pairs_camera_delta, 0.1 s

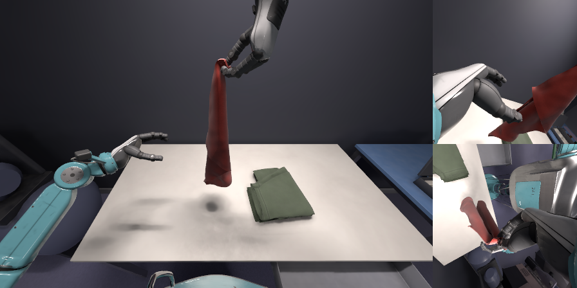R 29 -171 317, -62 18 76, 7 98 -17, 0, tips 12 40 124, 21 53 125, 4 55 125. L -181 9 474, 99 5 17, 9 69 -72, 81, tips 15 1 125, 21 -95 126, 4 -95 125. Base. Head 0 42. Camera 1579, 0 -74 -67

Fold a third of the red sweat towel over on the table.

R: position x=+0 y=+0 z=+0 thumb thumb_x=+6 thumb_y=+19 thumb_z=-8 index index_x=-1 index_y=-11 index_z=-5 middle middle_x=+1 middle_y=-7 middle_z=-3 | L: position x=+11 y=+3 z=+0 rotation rx=-1.0 ry=+4.0 rz=-4.5 grip=+2 thumb thumb_x=+0 thumb_y=+1 thumb_z=+0 index index_x=+0 index_y=-1 index_z=+0 middle middle_x=+0 middle_y=+0 middle_z=+0 | base forward=+0 left=+0 turn_left=+0.0
